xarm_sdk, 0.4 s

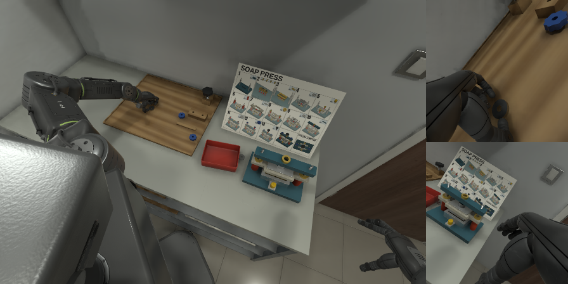R 542 -187 251, -10 26 -96, 72 68 12, 81, tips 13 -10 103, 18 89 104, 3 90 105, -11 90 102, -24 88 86. L 265 681 8, 0 0 -100, -91 -42 0, 24, tips 14 -14 90, 14 -65 92, 5 -36 62, -8 -33 55, -18 -33 50. Base. Camera 187 -57 753, 29 47 -83, 88 -47 4
right.set_servo_cartesian([542.2, -187.1, 250.6, 173.1, -14.8, 135.3])
right.set_gripper_position(850)
right.move_thumb(12.6, -10.3, 103.3)
right.move_index(17.7, 89.0, 104.3)
right.move_middle(3.3, 89.5, 105.3)
right.move_ring(-10.5, 89.9, 102.2)
right.move_little(-23.6, 87.9, 85.7)
left.set_servo_cartesian([264.7, 681.3, 8.1, 179.9, -0.2, -65.4])
left.set_gripper_position(249)
left.move_thumb(13.6, -14.4, 90.3)
left.move_index(13.6, -64.7, 91.7)
left.move_middle(5.4, -36.5, 62.4)
left.move_ring(-8.5, -33.4, 55.4)
left.move_little(-18.2, -32.7, 49.6)
base.move(0.0, 0.0, 0.0)

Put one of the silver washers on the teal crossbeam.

right.set_servo_cartesian([542.2, -186.9, 250.7, 173.1, -14.8, 135.3])
right.move_thumb(12.5, -10.3, 103.3)
left.set_servo_cartesian([264.9, 680.9, 7.3, 179.9, -0.2, -65.4])
left.set_gripper_position(155)
left.move_thumb(13.7, -21.8, 89.5)
left.move_index(13.9, -57.2, 89.9)
left.move_middle(5.4, -36.5, 60.4)
left.move_ring(-8.5, -33.4, 53.4)
left.move_little(-17.2, -33.7, 47.6)
base.move(-0.1, 0.1, 0.0)
